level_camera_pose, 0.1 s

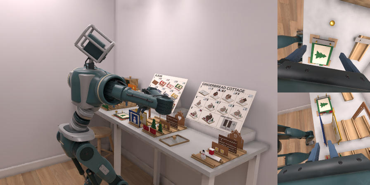R 23 448 1532, -32 79 52, 81 -5 58, 28. L -142 487 1851, 0 100 0, 84 0 55, 110. Base. Camera 574, 1 20 98, 100 -3 0
R506612633468579552581495558028 L464622713500600500584500555110 B500500500

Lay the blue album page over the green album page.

R505615635467580551581496558028 L468613710500600500586500551110
